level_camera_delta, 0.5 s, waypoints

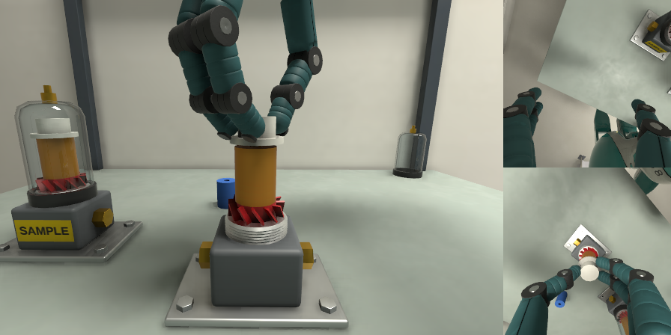R 8 -1 174, -1 100 0, -73 -1 -69, 21, tips 0 -17 145, 12 21 147, -12 22 147. L -309 -18 57, 0 100 0, 91 0 41, 126, tips 0 75 145, 12 -74 147, -12 -74 147. Base. Head -24 12. Camera 135, 0 21 98, 100 0 0

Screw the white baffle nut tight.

R499500501501427500514t500490500i500505500m500503500 L500500500 B500500500
